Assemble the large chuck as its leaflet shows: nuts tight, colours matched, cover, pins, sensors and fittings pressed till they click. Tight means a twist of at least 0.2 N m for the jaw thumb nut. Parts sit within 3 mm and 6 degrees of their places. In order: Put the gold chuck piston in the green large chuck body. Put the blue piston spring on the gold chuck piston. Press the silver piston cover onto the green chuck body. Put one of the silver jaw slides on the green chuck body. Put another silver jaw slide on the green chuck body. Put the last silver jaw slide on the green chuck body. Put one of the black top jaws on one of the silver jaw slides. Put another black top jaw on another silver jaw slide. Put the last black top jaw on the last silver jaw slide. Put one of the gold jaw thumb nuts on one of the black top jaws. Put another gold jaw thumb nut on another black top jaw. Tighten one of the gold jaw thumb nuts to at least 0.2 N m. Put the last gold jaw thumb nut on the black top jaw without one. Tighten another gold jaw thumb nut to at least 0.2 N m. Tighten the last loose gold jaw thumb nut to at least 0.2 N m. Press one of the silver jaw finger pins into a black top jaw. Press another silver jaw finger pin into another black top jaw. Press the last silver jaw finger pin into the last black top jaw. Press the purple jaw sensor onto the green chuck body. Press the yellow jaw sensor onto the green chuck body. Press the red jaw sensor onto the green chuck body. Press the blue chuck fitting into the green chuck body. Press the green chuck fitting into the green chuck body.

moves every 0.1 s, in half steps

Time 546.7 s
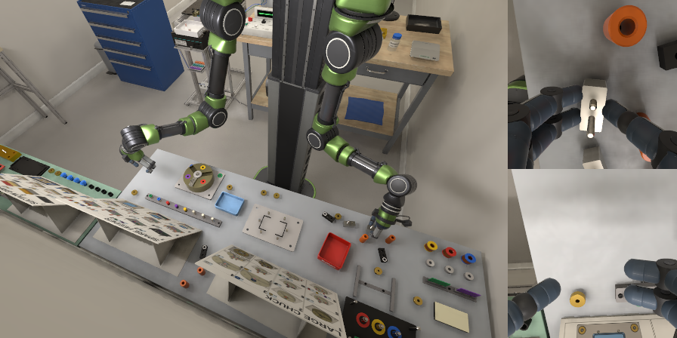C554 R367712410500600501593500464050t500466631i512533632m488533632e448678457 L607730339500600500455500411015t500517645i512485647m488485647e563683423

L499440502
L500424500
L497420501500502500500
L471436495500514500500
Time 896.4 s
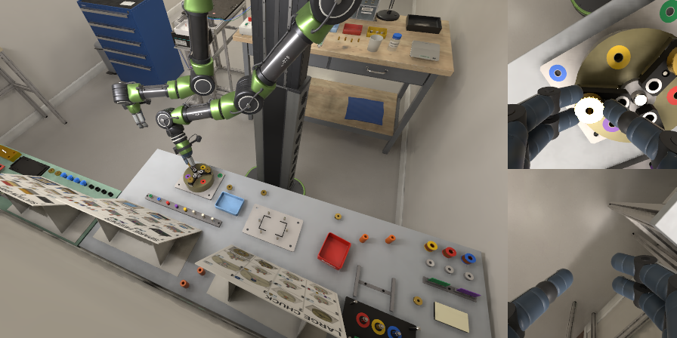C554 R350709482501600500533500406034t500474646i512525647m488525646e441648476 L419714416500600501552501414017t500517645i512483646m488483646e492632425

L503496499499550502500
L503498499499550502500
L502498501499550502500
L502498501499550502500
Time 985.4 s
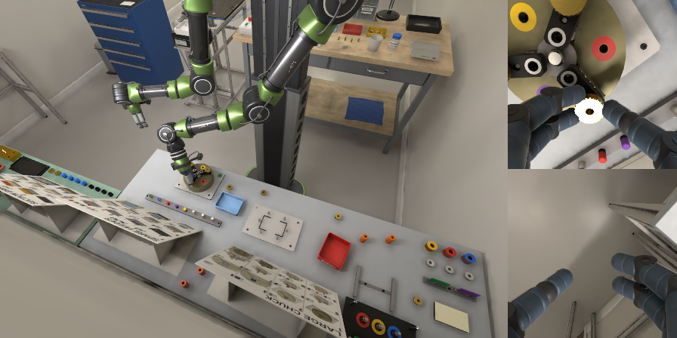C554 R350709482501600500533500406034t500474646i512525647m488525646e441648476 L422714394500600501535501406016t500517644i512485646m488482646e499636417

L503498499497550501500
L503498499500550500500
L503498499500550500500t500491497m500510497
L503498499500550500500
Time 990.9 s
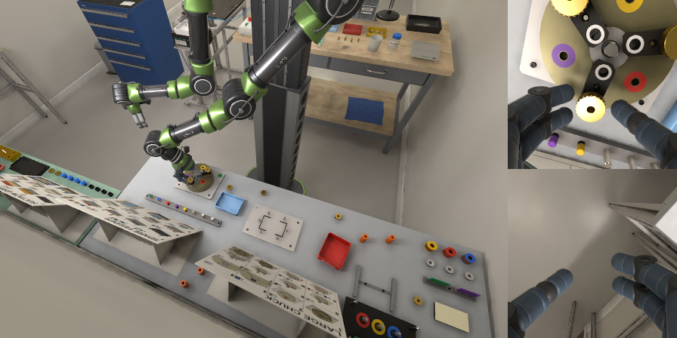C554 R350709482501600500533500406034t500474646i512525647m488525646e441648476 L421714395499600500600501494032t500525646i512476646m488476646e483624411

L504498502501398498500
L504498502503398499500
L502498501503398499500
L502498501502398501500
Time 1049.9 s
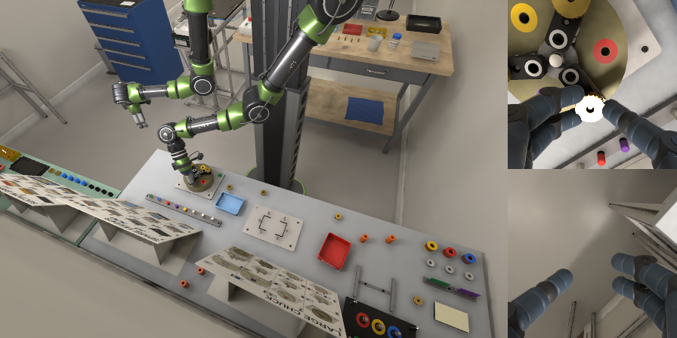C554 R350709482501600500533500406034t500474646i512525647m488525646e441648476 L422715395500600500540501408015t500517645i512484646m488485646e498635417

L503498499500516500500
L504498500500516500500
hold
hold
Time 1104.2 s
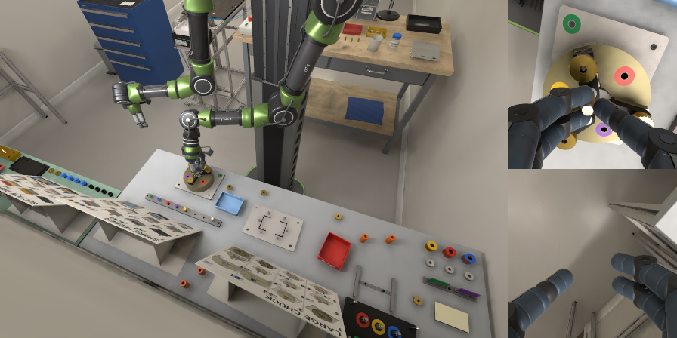C554 R350709482501600500533500406034t500474646i512525647m488525646e441648476 L431710407501600503478503402000t500509645i512492646m488492647e521645421

L502504501
L503504499
hold
L504498502
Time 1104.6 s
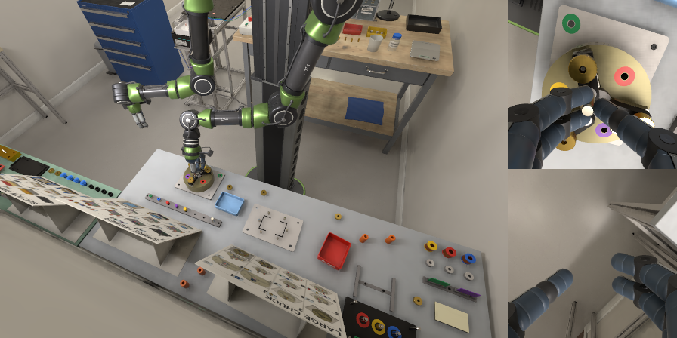C554 R350709482501600500533500406034t500474646i512525647m488525646e441648476 L431710407501600503478503402000t500509645i512492646m488492647e520645421

L504498502
hold
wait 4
L502500501
hold
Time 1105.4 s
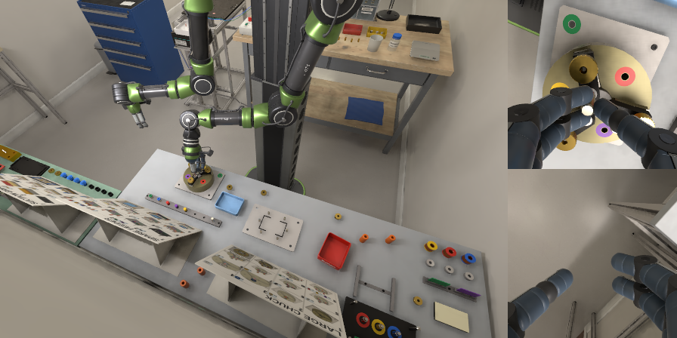C554 R350709482501600500533500406034t500474646i512525647m488525646e441648476 L431710407501600503478503402000t500509645i512492646m488492647e521645421

L503502499
hold
hold
hold
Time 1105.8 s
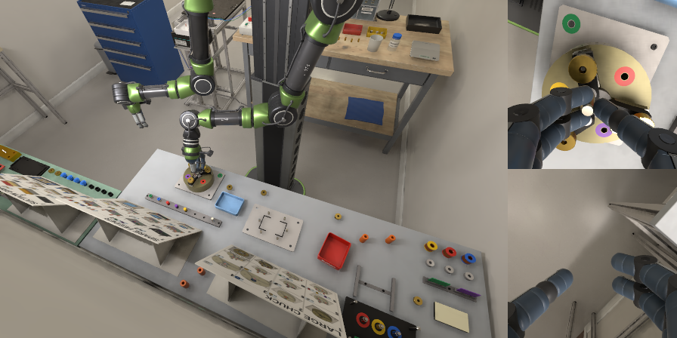C554 R350709482501600500533500406034t500474646i512525647m488525646e441648476 L431710407501600503478503402000t500509645i512492646m488492647e521645421

hold
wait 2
L502502501t500494498i500504499m500506498
Lt500494497i500505498
L502504501t500494497
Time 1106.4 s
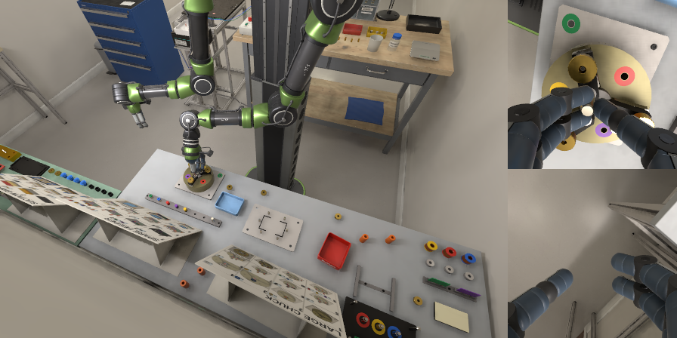C554 R350709482501600500533500406034t500474646i512525647m488525646e441648476 L431711407501600503478503402000t500509645i512493646m488492647e520645421

hold
hold
L504504500
hold
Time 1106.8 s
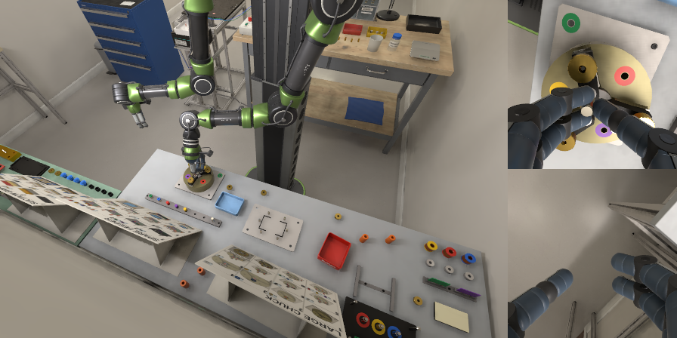C554 R350709482501600500533500406034t500474646i512525647m488525646e441648476 L431711407501600503478503402000t500508645i512493646m488492647e520645421

hold
L504504502
hold
L504504502
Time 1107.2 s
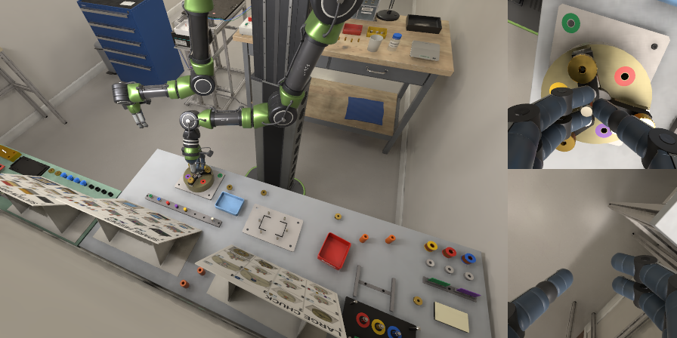C554 R350709482501600500533500406034t500474646i512525647m488525646e441648476 L431711407501600503478503402000t500508644i512493646m488493647e520645421

hold
hold
L504504500
hold
hold
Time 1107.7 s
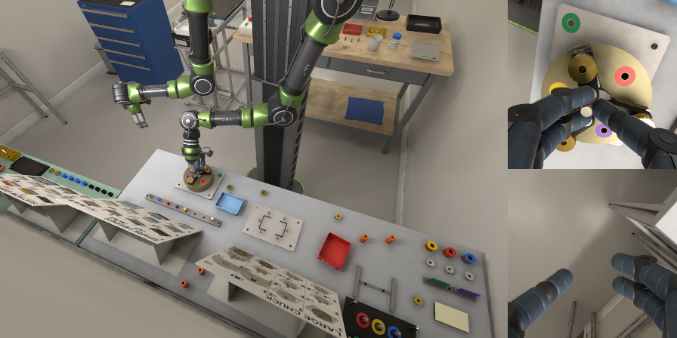C554 R350709482501600500533500406034t500474646i512525647m488525646e441648476 L431711407501600503478503402000t500508644i512493646m488493647e520645421

L502498501i500503499
Lt500498500i500501500m500502499
Lt500503500i500497500m500497499
Lt500505501i500495501m500496500
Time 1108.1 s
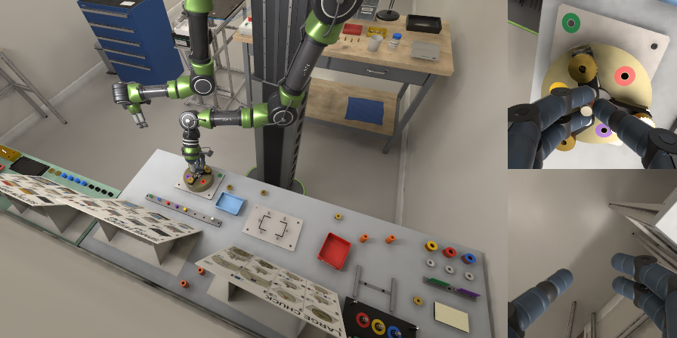C554 R350709482501600500533500406034t500474646i512525647m488525646e441648476 L431711407501600503478503402000t500509645i512492646m488492647e520645421

Lm500496500
Li500496501m500496501
L504500502t500505500i500492500m500493500
Li500492500m500493500
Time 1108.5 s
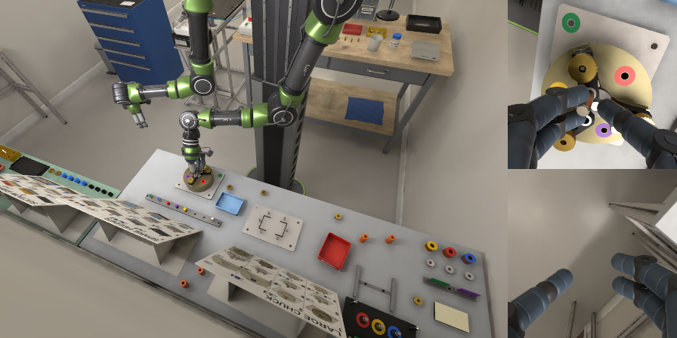C554 R350709482501600500533500406034t500474646i512525647m488525646e441648476 L431711407501600503478503402009t500514646i512488646m488487647e520645421

Li500492500m500494500
L505492503m500496500
L505486503i500500501m500501500
L505480503i500503500
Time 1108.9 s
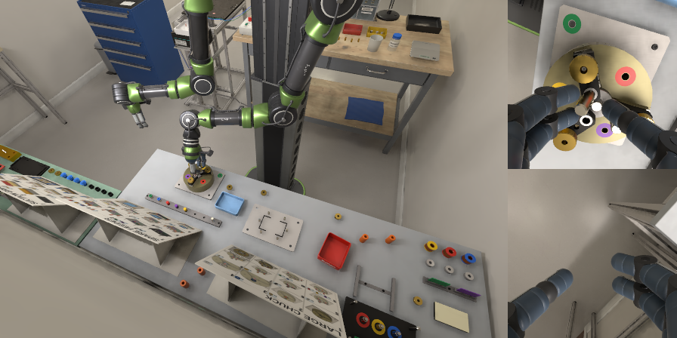C554 R350709482501600500533500406034t500474646i512525647m488525646e441648476 L431710407501600503478503402019t500517645i512480647m488481647e521645421

L503478504m500503500
L503476504
L501480503
L502486501
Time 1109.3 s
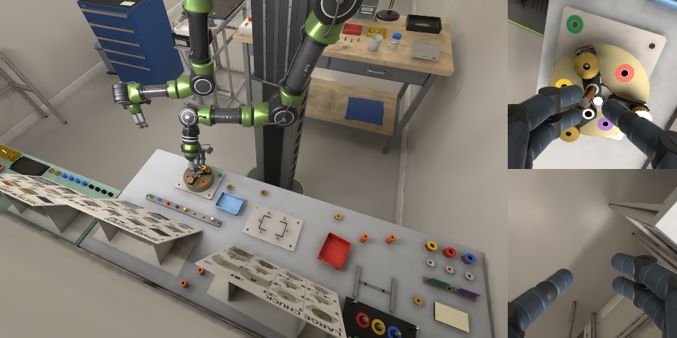C554 R350709482501600500533500406034t500474646i512525647m488525646e441648476 L431707407501600503478503402016t500517645i512483647m488484647e521645422

hold
hold
hold
L504500506t500498500i500503500m500503500
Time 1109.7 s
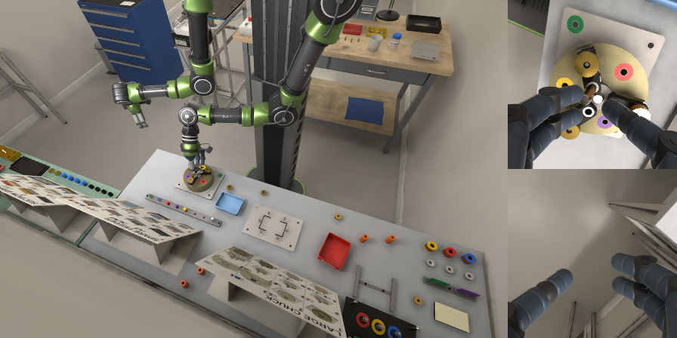C554 R350709482501600500533500406034t500474646i512525647m488525646e441648476 L431706407501600503478503402016t500517645i512484647m488484647e521645422

L505500509t500495500i500505500m500505500
L506498512i500505500m500505500
L506498512t500495500i500505500m500505500
L505498513t500495500i500505500m500505500
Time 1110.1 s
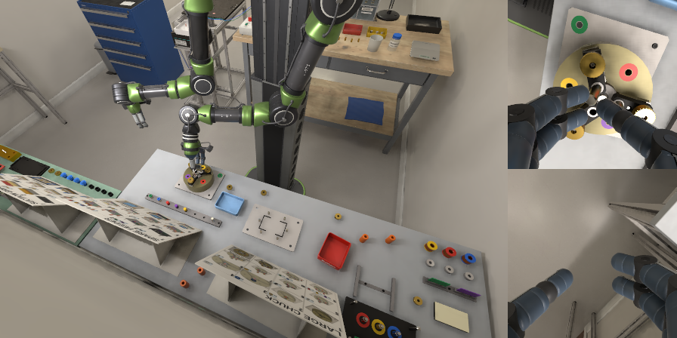C554 R350709482501600500533500406034t500474646i512525647m488525646e441648476 L431706409501600503478503402005t500511645i512489647m488490647e521645422

L505498513t500495500i500505500m500505500
Lt500495500i500505500m500505500
Lt500499499i500502499m500502499
Lt500496498i500504498m500504498
Lt500493496i500506497m500506497
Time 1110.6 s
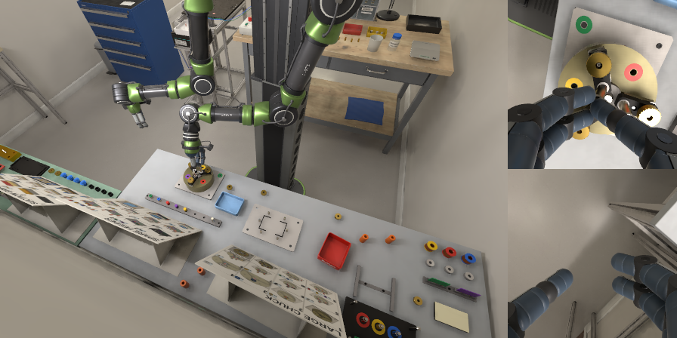C554 R350709482501600500533500406034t500474646i512525647m488525646e441648476 L432706410501600503478503402000t500507644i512494646m488495646e521645422

Lt500492497i500506498m500506498
hold
hold
Lm500505498
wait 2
L502500501
L502502501
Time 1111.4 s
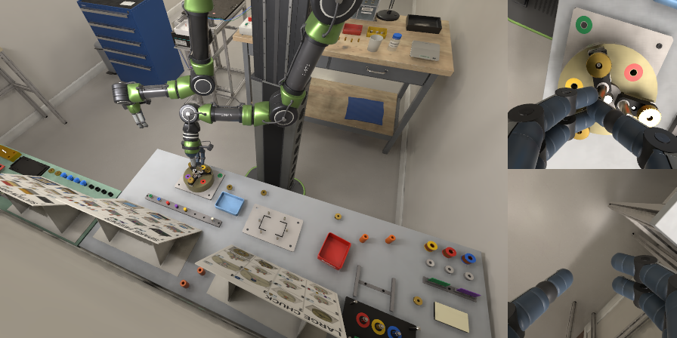C554 R350709482501600500533500406034t500474646i512525647m488525646e441648476 L431706410501600503478503402000t500504644i512496646m488497646e521645422

hold
L504502502
L504502502
L504504500
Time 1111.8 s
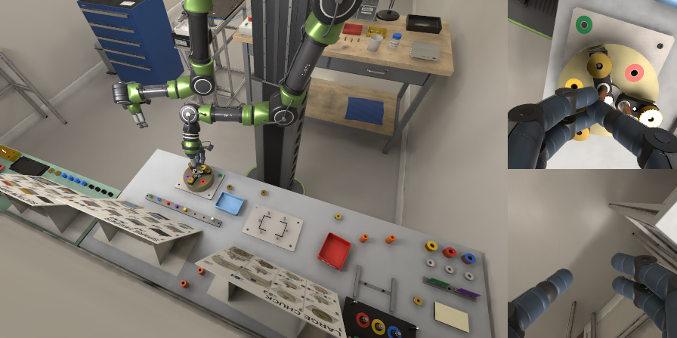C554 R350709482501600500533500406034t500474646i512525647m488525646e441648476 L432706411501600503478503402000t500504644i512496646m488497646e521645422

hold
L503502499
L502502501
L502504501
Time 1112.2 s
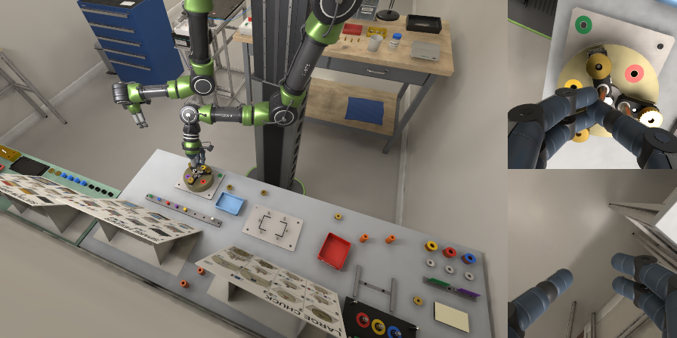C554 R350709482501600500533500406034t500474646i512525647m488525646e441648476 L432707410501600503478503402000t500504644i512496646m488496646e521645422

hold
hold
L503500499
L504500497
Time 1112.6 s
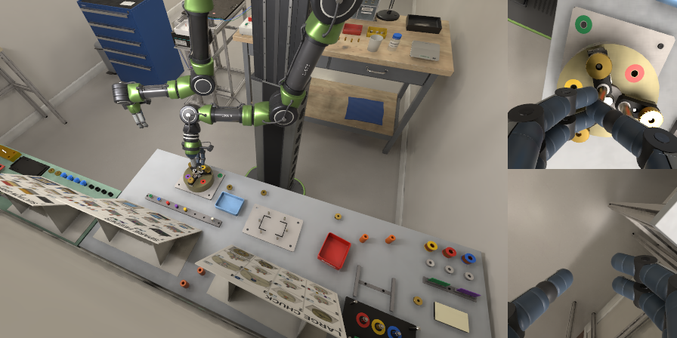C554 R350709482501600500533500406034t500474646i512525647m488525646e441648476 L431707410501600503478503402000t500503643i512496646m488496646e521645422

L502502496
L503502495
L503502495
L503502495
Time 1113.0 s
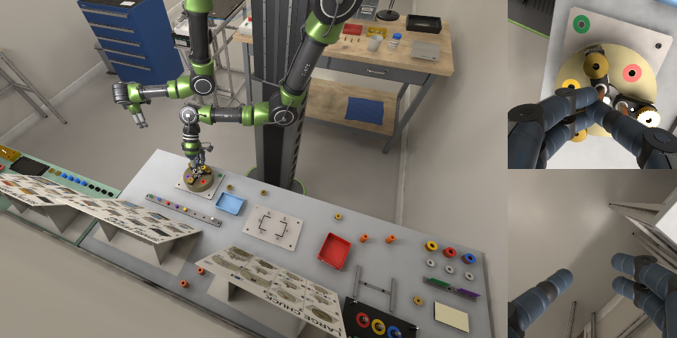C554 R350709482501600500533500406034t500474646i512525647m488525646e441648476 L431707410501600503478503402000t500503643i512496646m488496646e521645422

L503500495
L503502495
L503502495
hold
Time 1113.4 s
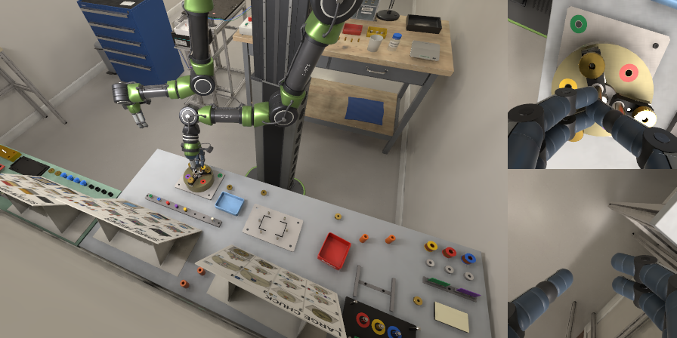C554 R350709482501600500533500406034t500474646i512525647m488525646e441648476 L431707409501600503478503402000t500503643i512496646m488496646e521645422

hold
hold
L504500502
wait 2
L502502501
L503506499
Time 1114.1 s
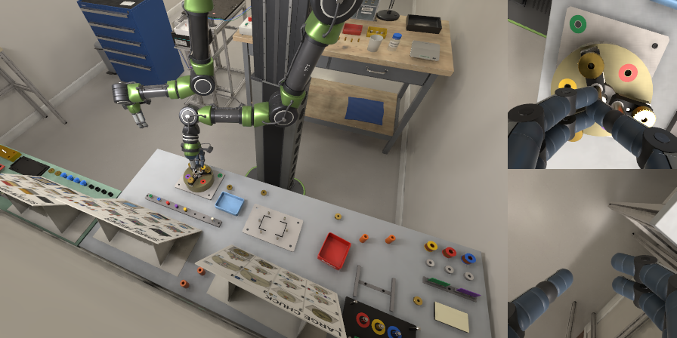C554 R350709482501600500533500406034t500474646i512525647m488525646e441648476 L431707408501600503478503402000t500503644i512496646m488496646e521645422

L503512499
L504514500
L504514500
hold
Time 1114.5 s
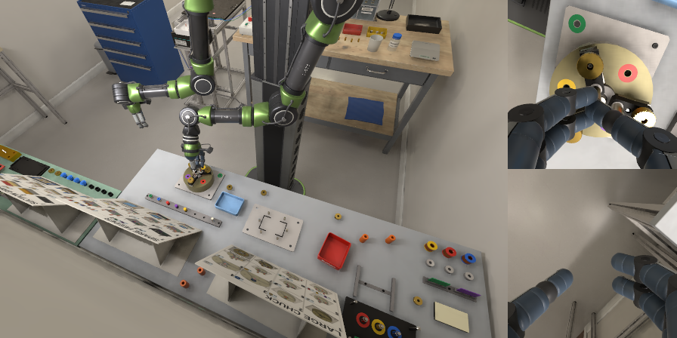C554 R350709482501600500533500406034t500474646i512525647m488525646e441648476 L431708408500600503478503402000t500502643i512496646m488496646e521645422

L504512500
L502512501
L504512502
L504512502
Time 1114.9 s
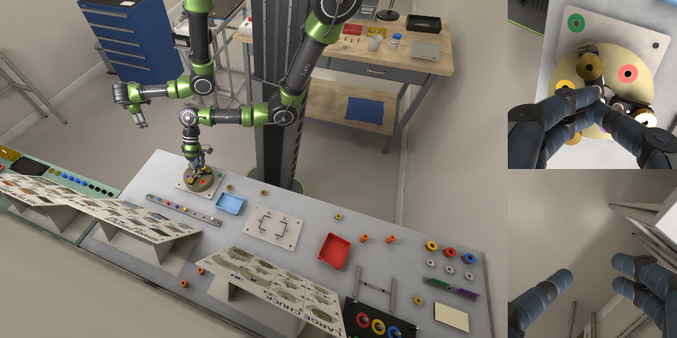C554 R350709482501600500533500406034t500474646i512525647m488525646e441648476 L431709408500600503478503402000t500502643i512496646m488496646e521645422

L506514501
hold
L504514502
L504516502
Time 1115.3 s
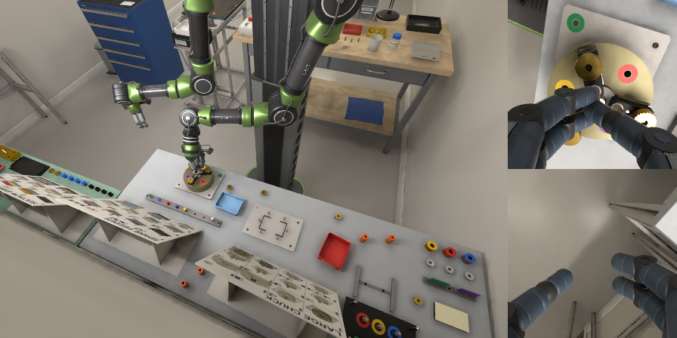C554 R350709482501600500533500406034t500474646i512525647m488525646e441648476 L431709408500600503478503402000t500502642i512496646m488496646e520645422

hold
hold
hold
L504496502
L506490501t500498500m500505498
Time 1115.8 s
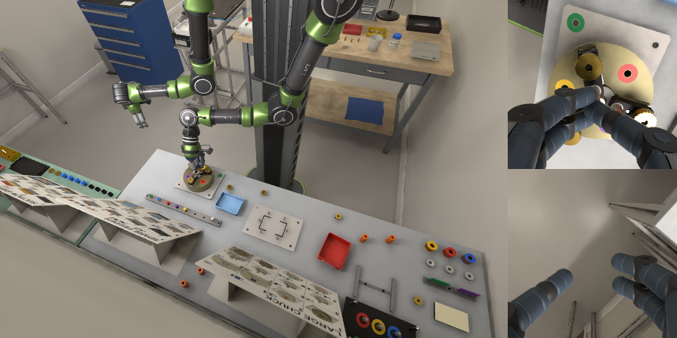C554 R350709482501600500533500406034t500474646i512525647m488525646e441648476 L431709408501600503478503402000t500502643i512496646m488496646e520645422

L507476495t500503501i500500499m500500499
L509468482t500511502i500491501m500491501
L514474462499506502500t500517502i500486501m500487501
L520490445499510502500t500516502i500486501m500485501
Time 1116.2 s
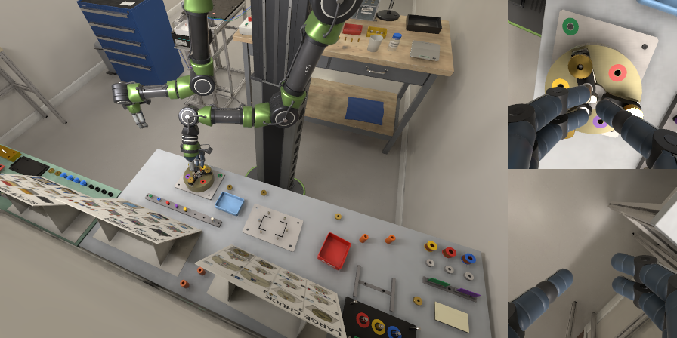C554 R350709482501600500533500406034t500474646i512525647m488525646e441648476 L432705404500600503477503403011t500515645i512487646m488487646e522645421

L524506432497514501500
L525512425497514501500
L523514424497514501500t500501500m500498500
L525514425497516501500
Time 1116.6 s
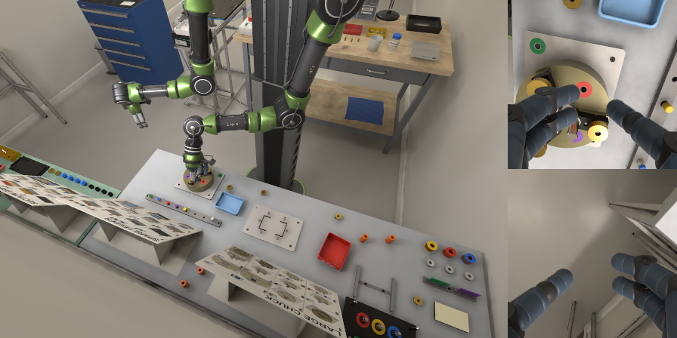C554 R350709482501600500533500406034t500474646i512525647m488525646e441648476 L436707392501600502469502405024t500521646i512481647m488480647e526646419

L525512425497516501500
L525514425497514501500
L525520423497510501500
L526526422
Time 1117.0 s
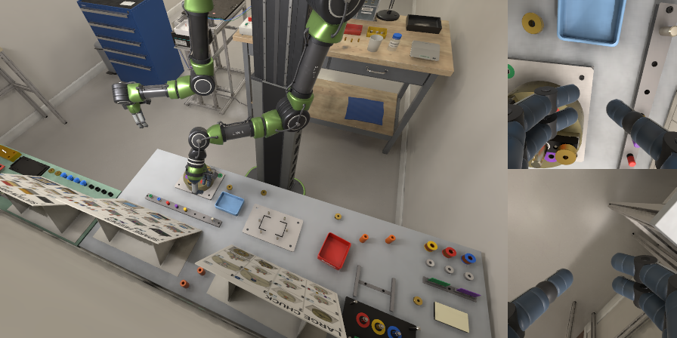C554 R350709482501600500533500406034t500474646i512525647m488525646e441648476 L439710379500600501462501408024t500521646i512480647m488480647e529647417

L528530418
L528532418
L528532418
L526532417
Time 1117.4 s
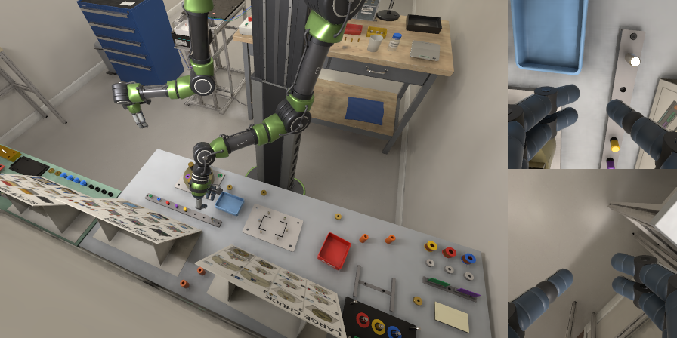C554 R350709482501600500533500406034t500474646i512525647m488525646e441648476 L443715366500600501461501408024t500521646i512480647m488480647e529647414

L526532417
L526532422
L520530445
L512528470
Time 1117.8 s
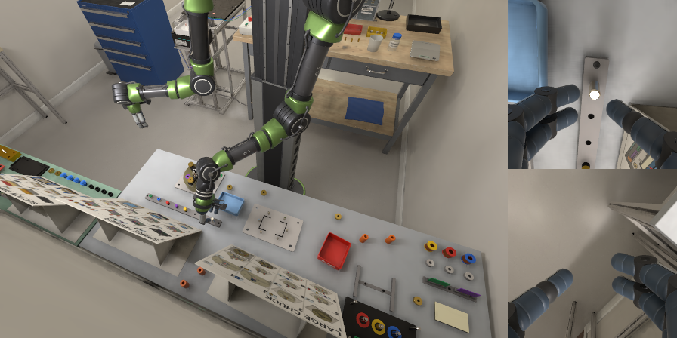C554 R350709482501600500533500406034t500474646i512525647m488525646e441648476 L447720354500600501461501408024t500521646i512480647m488480647e528646411

L506520492
hold
hold
hold
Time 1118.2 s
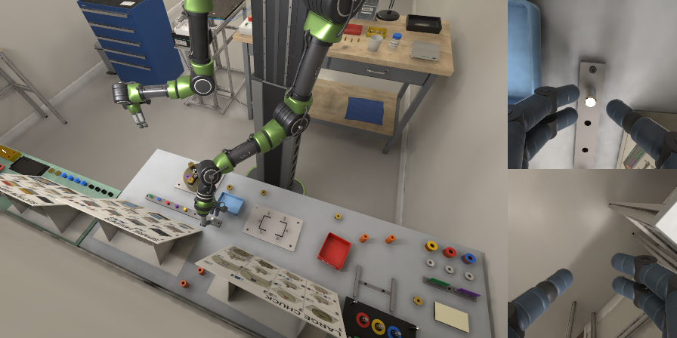C554 R350709482501600500533500406034t500474646i512525647m488525646e441648476 L447722353500600500461500408024t500521646i512480647m488480647e527646410

L502504501t500496500i500504500m500504500
L500510500t500497499i500502499m500502499
L498514499t500497500i500503500m500503500
L498516499t500498500m500502500
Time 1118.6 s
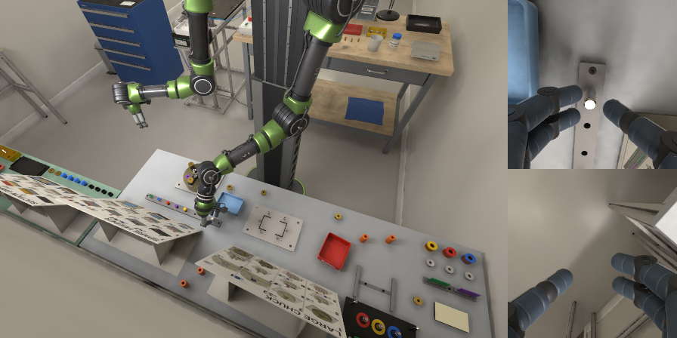C554 R350709482501600500533500406034t500474646i512525647m488525646e441648476 L447724353500600500461501408018t500518645i512483646m488483646e527646410

L500516500t500495498i500504499m500504499
L500516500t500499500i500501500m500501500
hold
hold
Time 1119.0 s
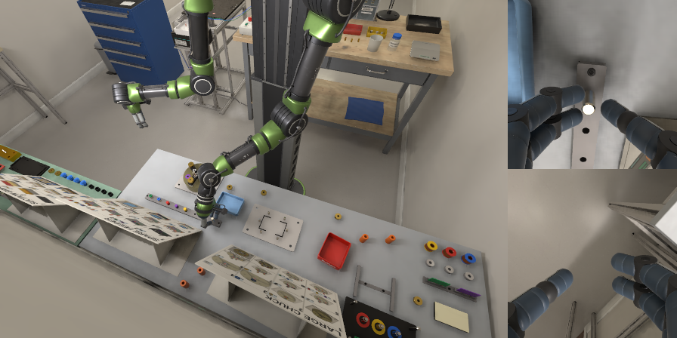C554 R350709482501600500533500406034t500474646i512525647m488525646e441648476 L446727353500600500461501408015t500516645i512485646m488484646e525646409

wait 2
Lt500496500i500504500m500504500
hold
Lt500496500i500504500m500505500
Lt500496500i500504500m500505500
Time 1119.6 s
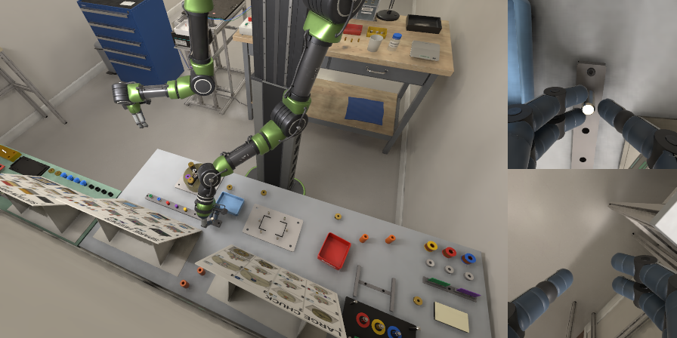C554 R350709482501600500533500406034t500474646i512525647m488525646e441648476 L446727353500600500461500408008t500513645i512488646m488488646e525646409

Lt500496500i500504500m500505500
Lt500496500i500505500m500505500
Lt500501500i500501500m500505500
Lt500498499i500502499m500501499
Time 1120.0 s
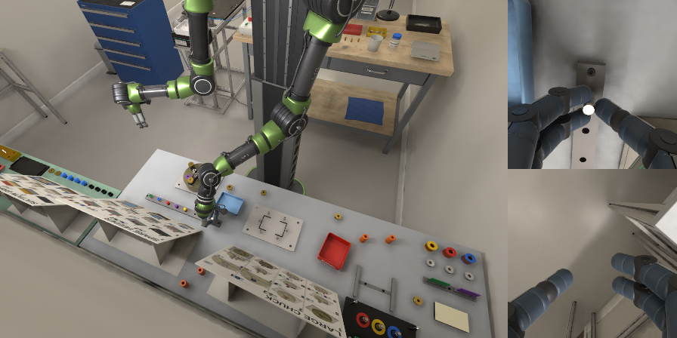C554 R350709482501600500533500406034t500474646i512525647m488525646e441648476 L446727353500600500461500408002t500511646i512490647m488492647e525646409

Lt500496498i500502498m500501498
Lt500494498i500503499m500501499
hold
Lt500497499m500503499
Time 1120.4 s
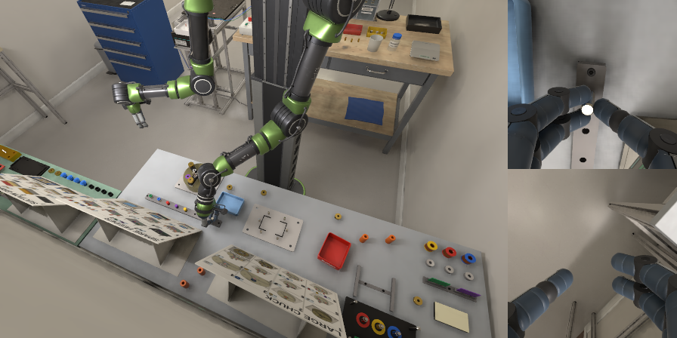C554 R350709482501600500533500406034t500474646i512525647m488525646e441648476 L446727353500600500461500408001t500509645i512490647m488492646e525646409

Li500504498
hold
Lm500502499
Li500503499
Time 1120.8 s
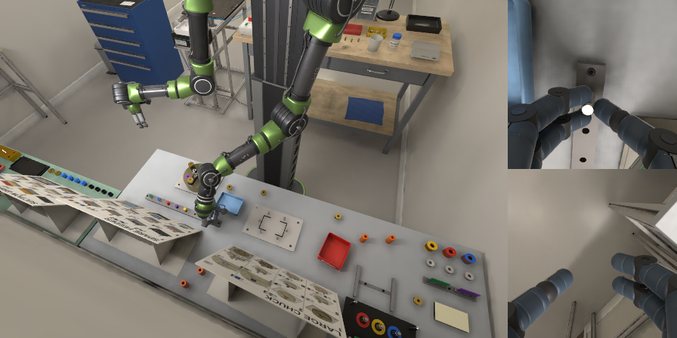C554 R350709482501600500533500406034t500474646i512525647m488525646e441648476 L446727353500600500461500408001t500509645i512491646m488492646e525646409

hold
L502494501
L504488502
L502482501
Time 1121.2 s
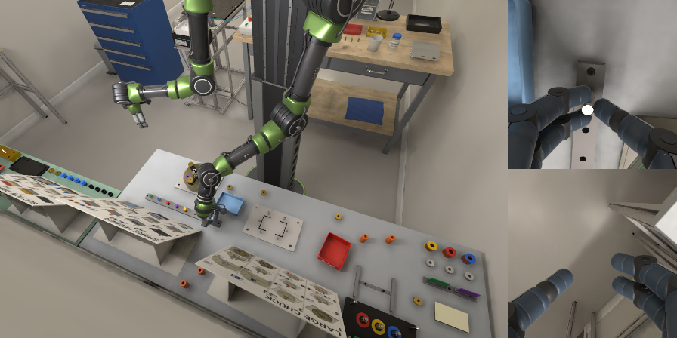C554 R350709482501600500533500406034t500474646i512525647m488525646e441648476 L446726353500600500461500408001t500509645i512490646m488492646e526646409

L503478499
L503472499
L504464502
L498458514
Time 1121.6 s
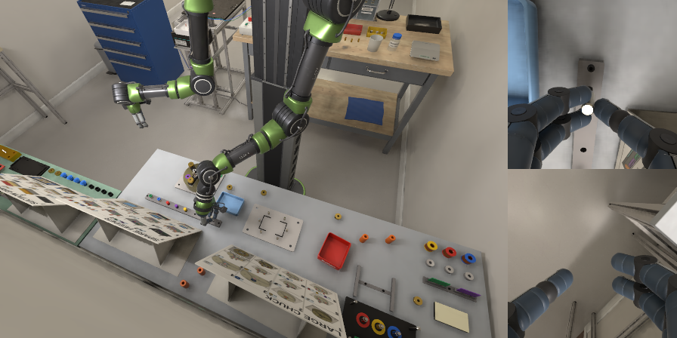C554 R350709482501600500533500406034t500474646i512525647m488525646e441648476 L446722353500600500461500408001t500509645i512490646m488492646e527646410

L492456527
L487458536
L486458540
L485458541
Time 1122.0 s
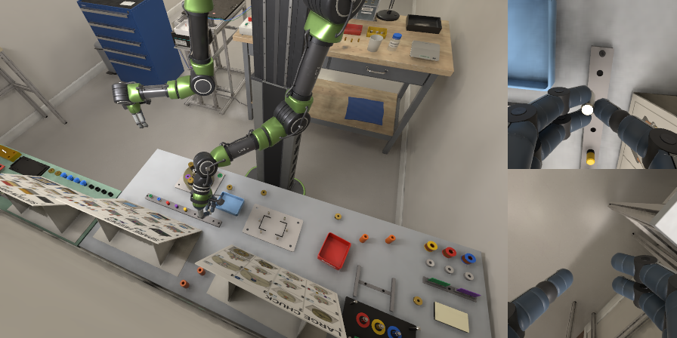C554 R350709482501600500533500406034t500474646i512525647m488525646e441648476 L444715358500600500461500408001t500509645i512490646m488492646e528646412

L485458541
L482460547503504499500
L480462555503510499500
L478466560503514499500
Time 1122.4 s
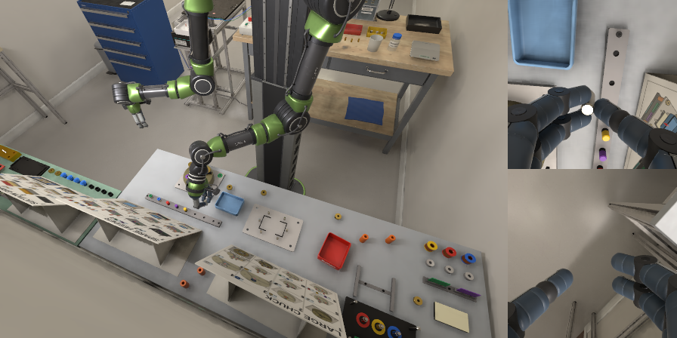C554 R350709482501600500533500406034t500474646i512525647m488525646e441648476 L441709366501600501459501409001t500509645i512490646m488492646e528647414

L476466564503516499500
L474466563504516500500
L474466563504516500500
L475466561504514500500
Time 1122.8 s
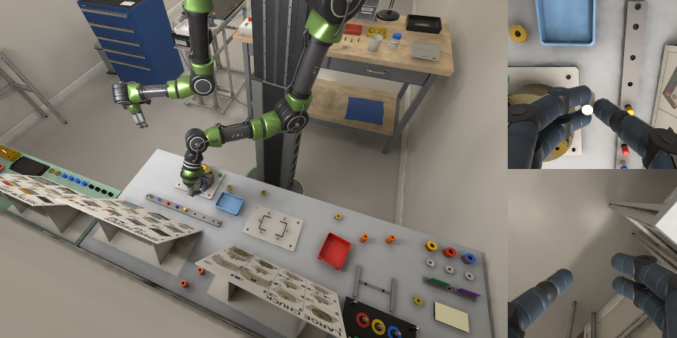C554 R350709482501600500533500406034t500474646i512525647m488525646e441648476 L436703376501600502451503413001t500509645i512490646m488492646e527647415

L478468560503514499500
L477476562503510499500
L475486566
L474494568
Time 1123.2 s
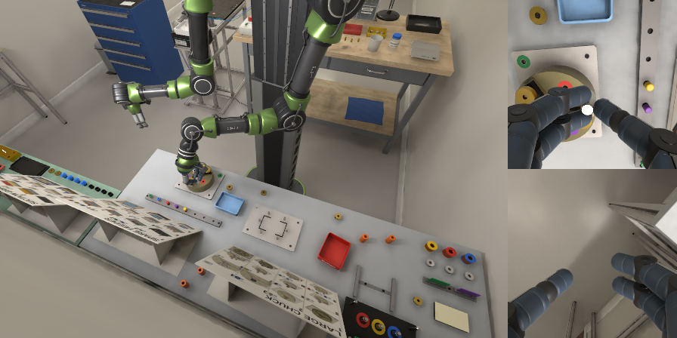C554 R350709482501600500533500406034t500474646i512525647m488525646e441648476 L432699386502600503446504416001t500509645i512490646m488492646e525646417

L474498568
L474498568
L474498568
L474498568
